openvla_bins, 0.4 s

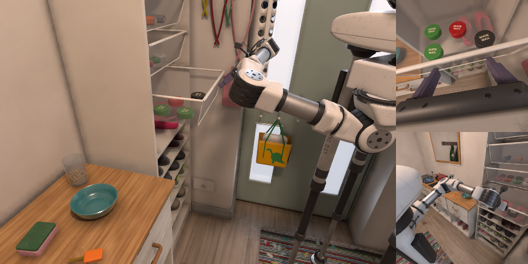R 113 -221 1084, -73 46 51, 30 -46 83, 94. Camera 650, 1 -88 -48

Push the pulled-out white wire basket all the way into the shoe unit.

126 148 139 130 122 130 219
